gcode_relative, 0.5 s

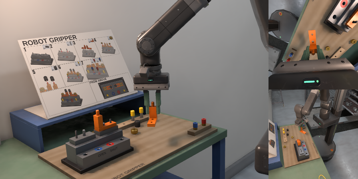R 491 137 981, 0 0 -100, 92 38 0, 23. Base. Camera -28 998 1308, 55 -80 -25, -83 -55 -6

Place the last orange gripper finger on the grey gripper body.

G91 G1 X42.7 Y76.8 Z77.5 A0.0 B-0.2 C-14.2 S0.0
